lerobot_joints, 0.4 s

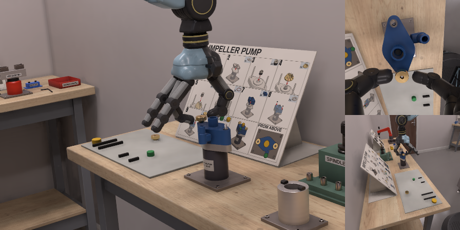R joints 72 73 64 91 109 -65 6, 670 -410 987, 0 0 -100, -100 -9 0, 35, tips 0 -30 158, 30 124 157, 0 28 160, -30 124 157. Torso joints 681. Base. Camera 226 -1652 1334, 28 93 -24, 95 -31 -8
{"j1.pos": 71.8, "j2.pos": 72.9, "j3.pos": 63.5, "j4.pos": 90.7, "j5.pos": 108.6, "j6.pos": -64.6, "j7.pos": 5.7, "grip.pos": 23, "thumb_x.pos": 0.0, "thumb_y.pos": -29.9, "thumb_z.pos": 157.9, "index_x.pos": 30.3, "index_y.pos": 124.3, "index_z.pos": 157.3, "middle_x.pos": 0.0, "middle_y.pos": 28.1, "middle_z.pos": 159.8, "ring_x.pos": -30.3, "ring_y.pos": 124.4, "ring_z.pos": 156.9, "t1.pos": 681.3, "forward.pos": 0.0, "left.pos": 0.0, "turn_left.pos": 0.0}

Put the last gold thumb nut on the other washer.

{"j1.pos": 72.3, "j2.pos": 70.4, "j3.pos": 65.9, "j4.pos": 93.3, "j5.pos": 109.8, "j6.pos": -66.1, "j7.pos": 3.8, "grip.pos": 23, "thumb_x.pos": 0.0, "thumb_y.pos": -30.5, "thumb_z.pos": 157.0, "index_x.pos": 30.3, "index_y.pos": 124.3, "index_z.pos": 157.8, "middle_x.pos": 0.0, "middle_y.pos": 28.3, "middle_z.pos": 159.8, "ring_x.pos": -30.3, "ring_y.pos": 124.7, "ring_z.pos": 157.0, "t1.pos": 681.2, "forward.pos": 0.0, "left.pos": 0.0, "turn_left.pos": 0.0}
